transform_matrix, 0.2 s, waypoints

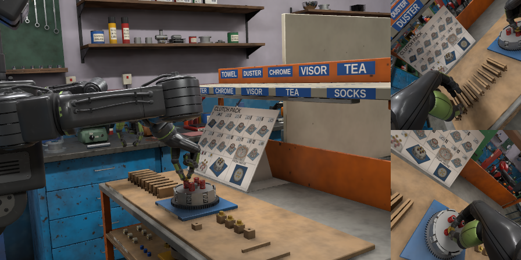R 501 -32 108, 1 1 -100, 99 -10 1, 0, tips 15 36 124, 17 55 125, 7 45 62, -10 43 56, -22 41 51. L 448 283 172, -2 -1 -100, -97 25 2, 21, tips 15 -29 125, 24 -65 126, 6 -64 125, -10 -41 66, -21 -39 59. Base. Camera -30 -1052 398, 48 87 -14, 87 -49 -5
right matrix: 0.101 0.995 0.008 0.501 0.995 -0.101 0.012 -0.032 0.012 0.007 -1.000 0.108; gripper: 0.000; thumb: 0.015 0.036 0.124; index: 0.017 0.055 0.125; middle: 0.007 0.045 0.062; ring: -0.010 0.043 0.056; little: -0.022 0.041 0.051
left matrix: -0.252 -0.968 -0.020 0.448 -0.968 0.252 -0.010 0.283 0.015 0.016 -1.000 0.172; gripper: 0.021; thumb: 0.015 -0.029 0.125; index: 0.024 -0.065 0.126; middle: 0.006 -0.064 0.125; ring: -0.010 -0.041 0.066; little: -0.021 -0.039 0.059
base: 0.000 0.000 0.000

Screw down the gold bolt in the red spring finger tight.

right matrix: 0.534 0.845 0.003 0.501 0.845 -0.534 -0.004 -0.032 -0.001 0.005 -1.000 0.107; thumb: 0.018 0.052 0.118; index: 0.019 0.041 0.119; middle: 0.007 0.045 0.063; ring: -0.010 0.044 0.056; little: -0.021 0.039 0.052
left matrix: -0.251 -0.968 -0.022 0.448 -0.968 0.251 -0.007 0.283 0.012 0.020 -1.000 0.171; index: 0.024 -0.064 0.126
